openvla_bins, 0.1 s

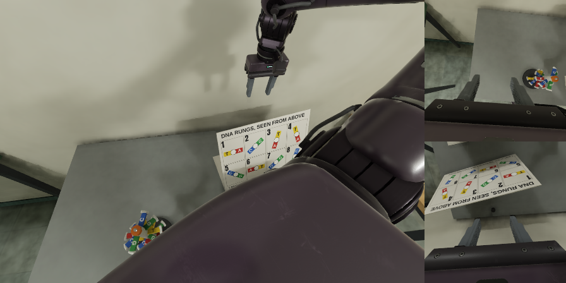R 156 -168 574, 0 56 83, -99 12 -8, 56. L -502 201 283, -7 12 99, 99 -12 8, 60. Base. Head -38 56. Camera 787, 0 -56 -83

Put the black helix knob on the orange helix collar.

129 127 131 135 126 127 130 128 128 128 128 128 128 138 128 128 128 128 128
